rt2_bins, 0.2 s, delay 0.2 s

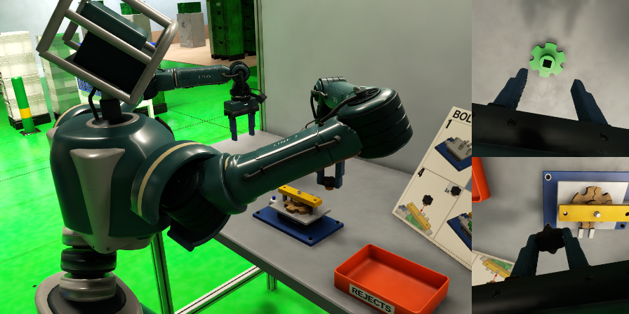R 429 -217 136, 0 0 -100, -24 97 0, 33. L 562 245 112, 0 0 -100, -100 5 0, 62. Base. Camera -274 -760 555, 58 73 -37, 76 -64 -6

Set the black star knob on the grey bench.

0 134 110 118 128 128 111 254 128 128 128 128 128 128 111 128 128 128
